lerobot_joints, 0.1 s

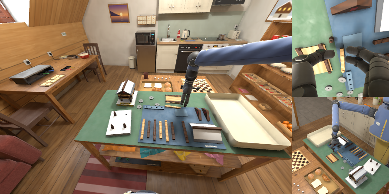R joints 112 41 -123 101 -72 18 -15, 755 -310 902, -10 3 -99, -95 29 11, 29, tips 0 -26 159, 15 25 160, -15 25 160. Torso joints 651. Base. Camera 142 -32 1478, 76 5 -65, 4 -100 -2
{"j1.pos": 112.0, "j2.pos": 40.5, "j3.pos": -123.1, "j4.pos": 101.1, "j5.pos": -71.6, "j6.pos": 17.8, "j7.pos": -15.3, "grip.pos": 19, "thumb_x.pos": 0.0, "thumb_y.pos": -26.3, "thumb_z.pos": 158.6, "index_x.pos": 15.2, "index_y.pos": 24.6, "index_z.pos": 160.5, "middle_x.pos": -15.2, "middle_y.pos": 25.1, "middle_z.pos": 160.4, "t1.pos": 651.1, "forward.pos": 0.0, "left.pos": 0.0, "turn_left.pos": 0.0}

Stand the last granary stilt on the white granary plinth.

{"j1.pos": 111.6, "j2.pos": 41.0, "j3.pos": -124.2, "j4.pos": 97.8, "j5.pos": -71.4, "j6.pos": 17.7, "j7.pos": -17.5, "grip.pos": 19, "thumb_x.pos": 0.0, "thumb_y.pos": -27.0, "thumb_z.pos": 158.6, "index_x.pos": 15.2, "index_y.pos": 24.5, "index_z.pos": 160.4, "middle_x.pos": -15.2, "middle_y.pos": 25.9, "middle_z.pos": 160.3, "t1.pos": 651.6, "forward.pos": 0.0, "left.pos": 0.0, "turn_left.pos": 0.0}
